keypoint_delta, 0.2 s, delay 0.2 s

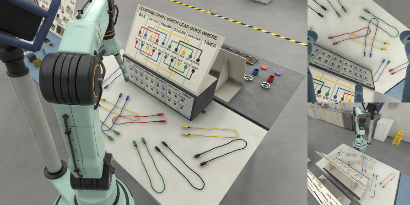R -163 514 677, 0 100 0, -75 0 66, 142, tips 0 -82 147, 71 41 147, -71 41 147. Base. Camera 925, 0 72 69, 100 0 0

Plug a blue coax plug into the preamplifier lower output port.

R524554532505491527527508466t500516499i483490500m517490500
